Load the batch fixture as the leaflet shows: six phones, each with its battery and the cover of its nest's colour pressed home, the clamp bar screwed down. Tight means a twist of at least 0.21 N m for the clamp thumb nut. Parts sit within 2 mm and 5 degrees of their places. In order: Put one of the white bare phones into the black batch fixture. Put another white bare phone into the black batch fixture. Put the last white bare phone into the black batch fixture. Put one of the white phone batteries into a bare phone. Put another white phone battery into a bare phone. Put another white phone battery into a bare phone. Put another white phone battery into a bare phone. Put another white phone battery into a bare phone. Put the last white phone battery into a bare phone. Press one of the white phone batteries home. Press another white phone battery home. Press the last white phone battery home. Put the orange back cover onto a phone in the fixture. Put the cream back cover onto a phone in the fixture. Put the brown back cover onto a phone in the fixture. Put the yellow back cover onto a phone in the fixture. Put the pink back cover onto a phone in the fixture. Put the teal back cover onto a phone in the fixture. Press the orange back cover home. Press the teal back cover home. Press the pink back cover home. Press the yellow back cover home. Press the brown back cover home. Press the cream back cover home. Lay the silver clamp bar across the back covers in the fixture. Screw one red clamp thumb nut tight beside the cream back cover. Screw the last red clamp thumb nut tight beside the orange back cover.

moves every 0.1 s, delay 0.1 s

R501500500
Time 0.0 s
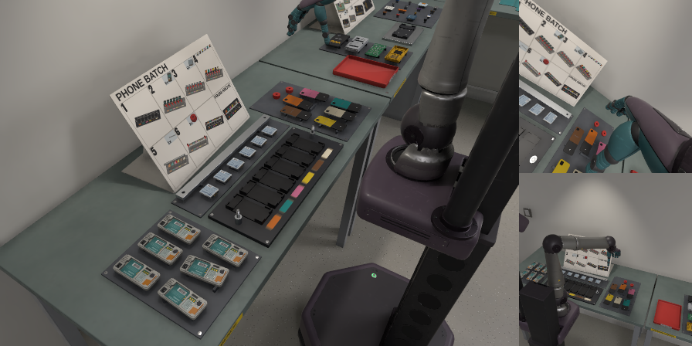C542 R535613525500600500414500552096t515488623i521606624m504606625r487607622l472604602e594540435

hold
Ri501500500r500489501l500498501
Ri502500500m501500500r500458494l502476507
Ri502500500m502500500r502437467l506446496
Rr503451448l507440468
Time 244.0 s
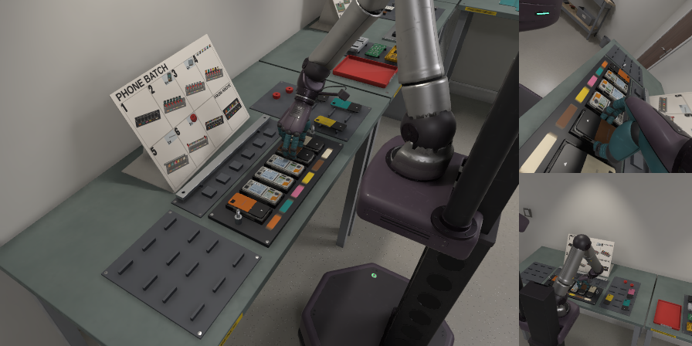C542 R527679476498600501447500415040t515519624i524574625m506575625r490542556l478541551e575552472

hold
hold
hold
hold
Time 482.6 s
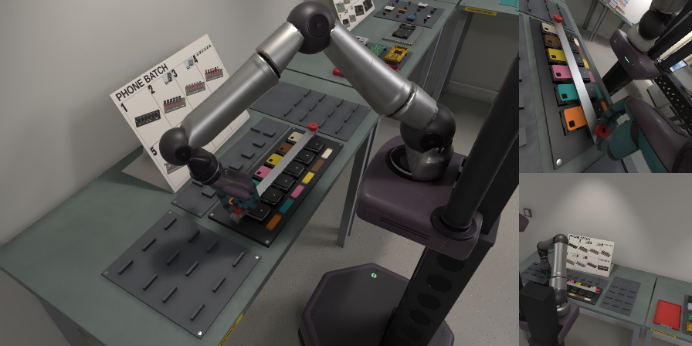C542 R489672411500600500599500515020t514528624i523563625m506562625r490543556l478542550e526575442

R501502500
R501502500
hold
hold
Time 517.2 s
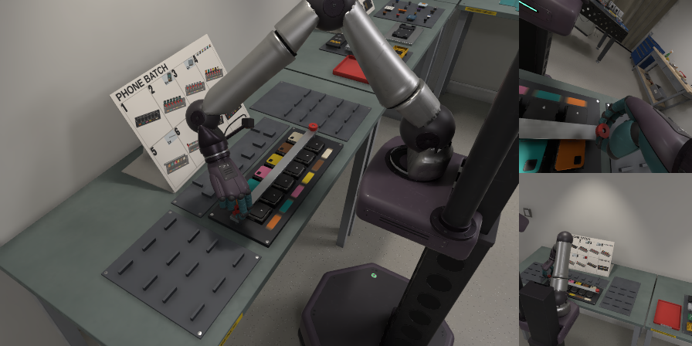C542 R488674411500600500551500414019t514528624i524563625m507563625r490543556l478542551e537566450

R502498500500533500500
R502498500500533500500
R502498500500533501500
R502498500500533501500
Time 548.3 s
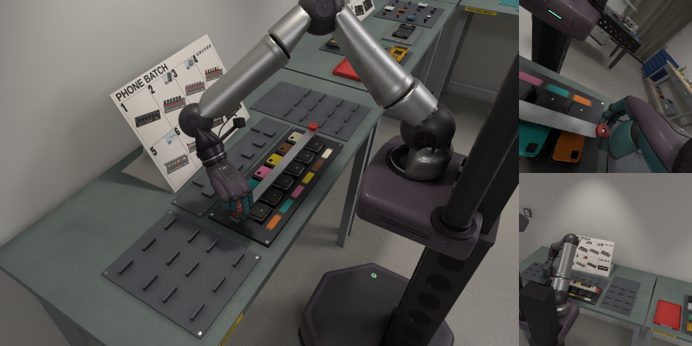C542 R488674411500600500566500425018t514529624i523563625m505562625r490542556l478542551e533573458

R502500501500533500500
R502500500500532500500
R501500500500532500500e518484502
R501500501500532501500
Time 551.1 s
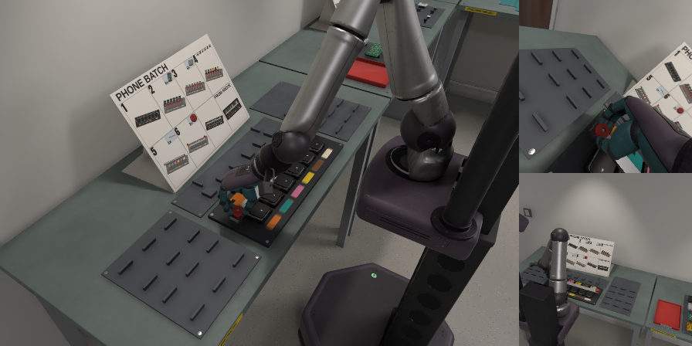C542 R489674411500600500404500528018t513530624i524563625m505563625r490543556l478542551e555551443

R502500500500532500500
R502499500500532500500
R502499500500533500500t509529488i497485494
R502499500500533499500
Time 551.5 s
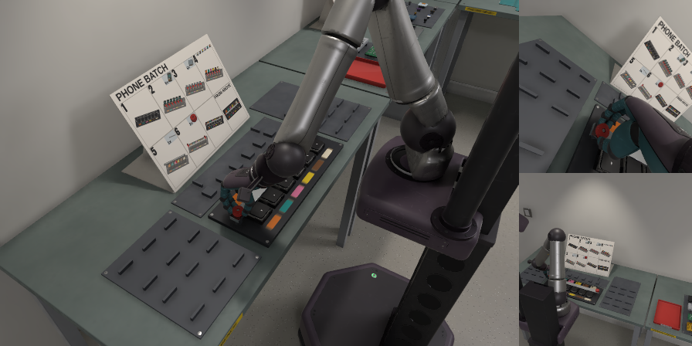C542 R488674411500600500420500560018t511530624i525562625m505563625r490543556l478542551e550553439

R502499500500532499500
R502500500500530499500
R501500500500527500500
R501499501500522500500t512528489i496484494
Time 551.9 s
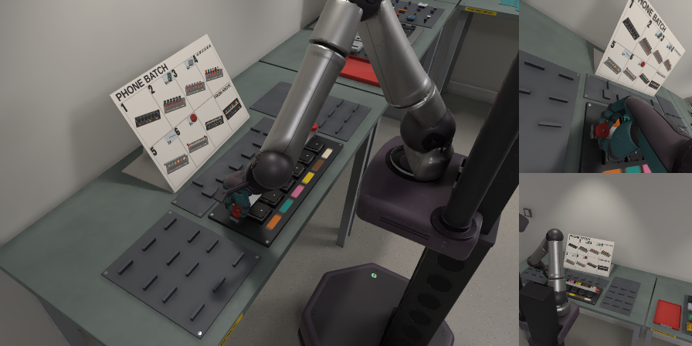C542 R488674411500600500446500584017t510530623i525562625m505563625r490543556l478542551e545557435

R501499501500516500500
R501499500500510500500
Rt515529488
hold
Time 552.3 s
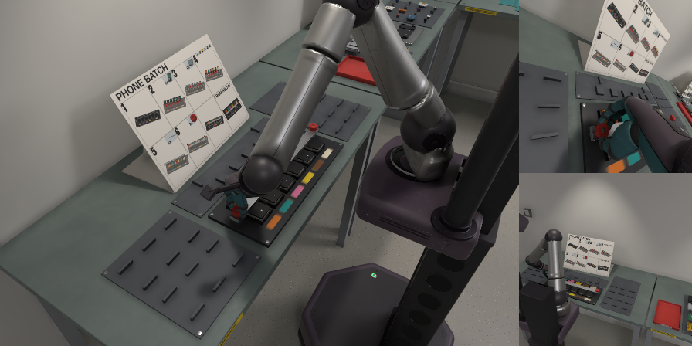C542 R489674411501600500462500592017t509530623i525562625m505562625r490543556l478542551e542559434

hold
Rt516529488i496483493
hold
Rt517529488
hold
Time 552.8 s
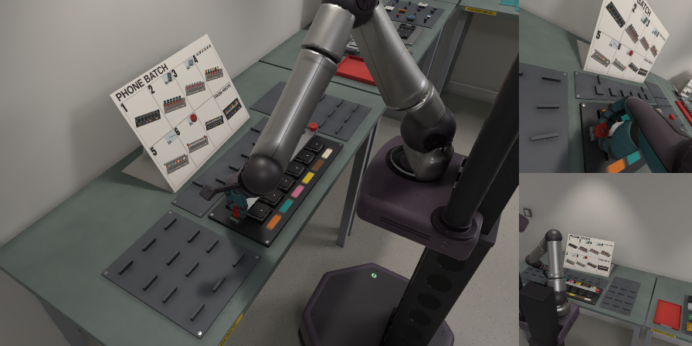C542 R489674411501600501462500593017t510530623i525562625m505562625r490543556l478542551e541559433

hold
R501499500500504500500t518530488i495482493
R501499500500507500500
R501499500500510500500
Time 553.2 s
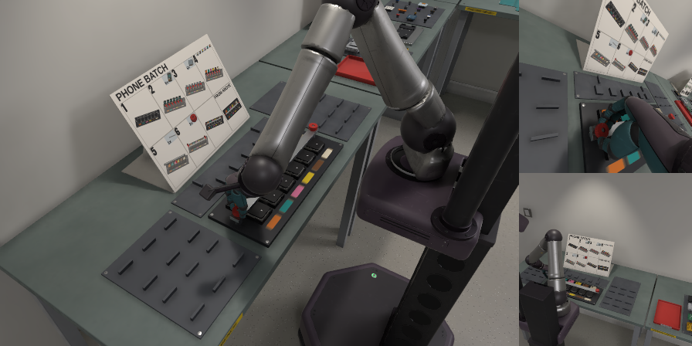C542 R489674412501600501464500593017t512530624i523563625m505561625r490543556l478542551e541559433

R500499500500512500500
R500500500500512500500t516530487i498482493m500488494
R500500499500511500500
hold
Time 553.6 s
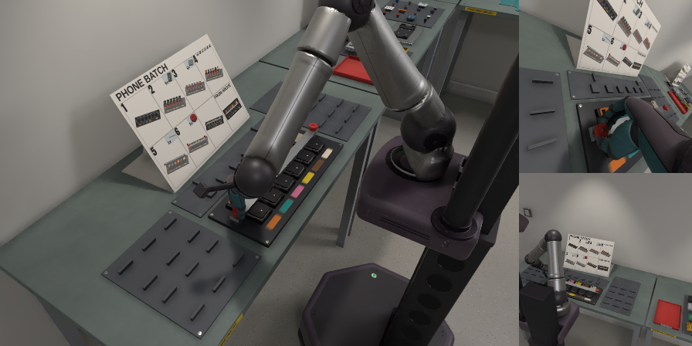C542 R489674412501600501474500597018t513529624i523564625m505561625r490543556l478542551e540561433

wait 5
Rt517530487
hold
hold
R499499500499504501500
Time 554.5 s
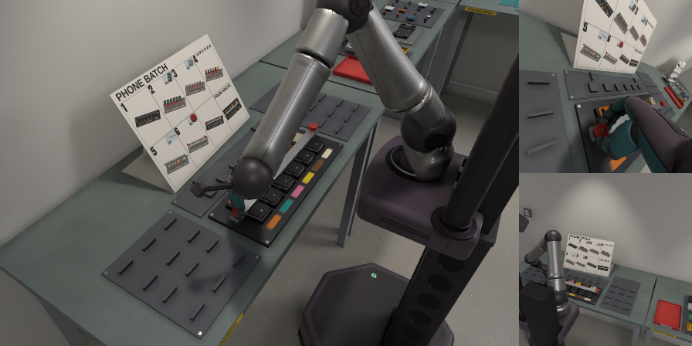C542 R489674411501600501478499598018t513530624i523564625m505561625r490543556l478542551e539561432

R499499500499507501500
R499499500500511501500
R499499500500513500500
R499499500500513500500
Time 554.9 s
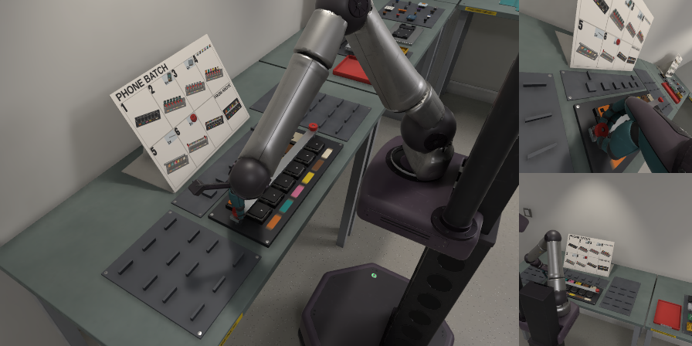C542 R489674411501600501485500599018t513530624i523564625m505561625r490543556l478542551e538562432

R500499500500511500500
hold
R500500500500505501500
hold
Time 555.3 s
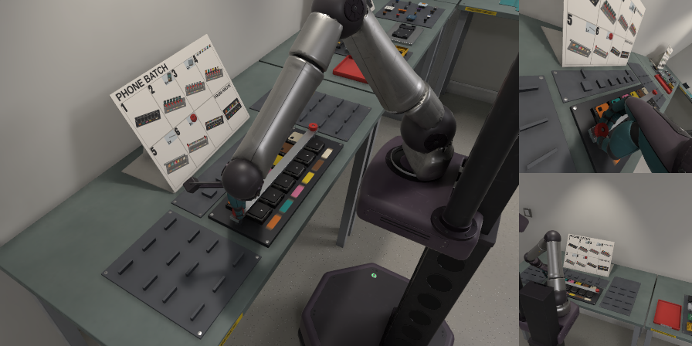C542 R489674411501600501495499600018t513530624i523564625m505561625r490543556l478542551e537563431

hold
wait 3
R499499500500504500500
R499499500500507500500
R499499500499510500500
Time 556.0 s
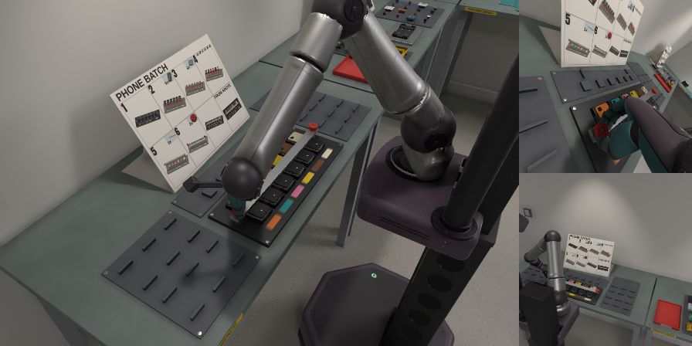C542 R489674411501600501497499600018t513530624i523564625m505561625r490543556l478542551e537563431

R499499500499512500500
R499499500500512501500
R500499500500511501500
R500499500500508501500
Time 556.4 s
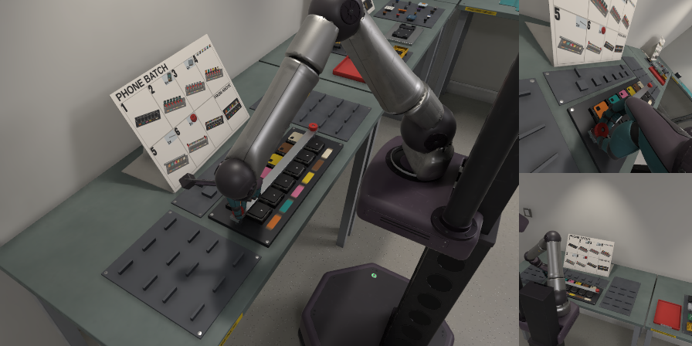C542 R489674411501600500507500600018t513530624i523564625m505561625r490543556l478542551e535565431

hold
R499499501500503500500
hold
hold
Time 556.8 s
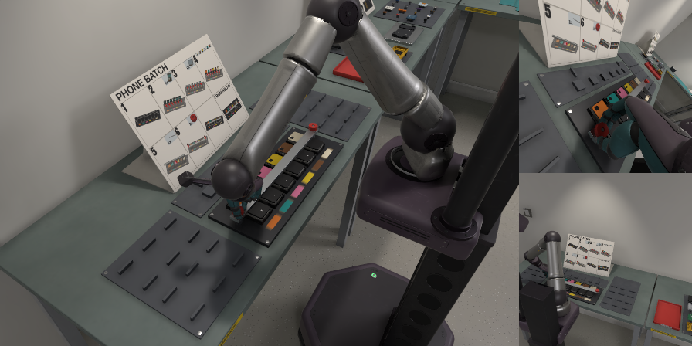C542 R489674411501600500513500599018t513530624i523564625m505561625r490543556l478542551e535565431

hold
hold
R500499500500505501500
R500499500500508501500
R500500500500511500500
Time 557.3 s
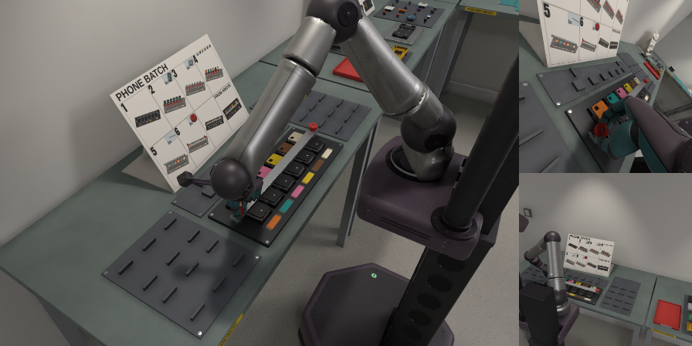C542 R489674411501600501514499599018t513530624i523564625m505561625r490543556l478542551e534565431

R500500500499512500500
R500500501499513500500
R501500501500512500500
Ri497481493m500487495
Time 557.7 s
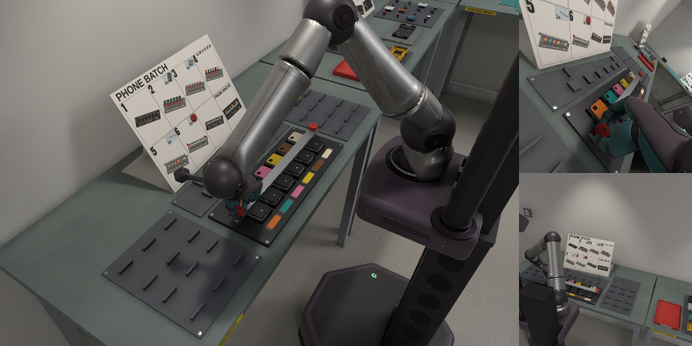C542 R488674411501600500526500597016t525532623i523563625m505562625r490543556l478542551e533567431

Rt496520492m501486494
Rt487506499i500491497
Rt488500501m500490495
hold
Rt489504499i499487496m499486494
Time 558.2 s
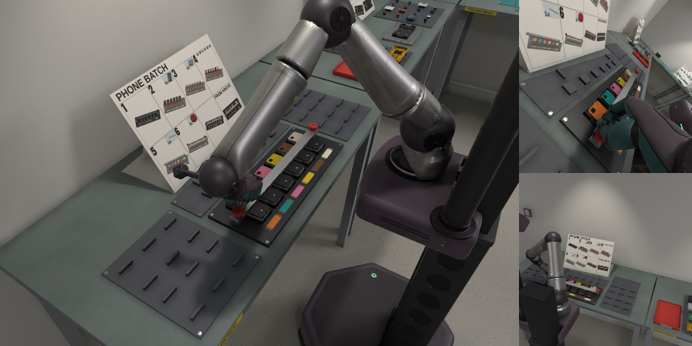C542 R489674413501600501532499595000t530554615i523558624m506557624r490543556l478542551e532568431

hold
Rm499486494
Rt488506498i497486495m498485493
Rt488507498
Rm500485493
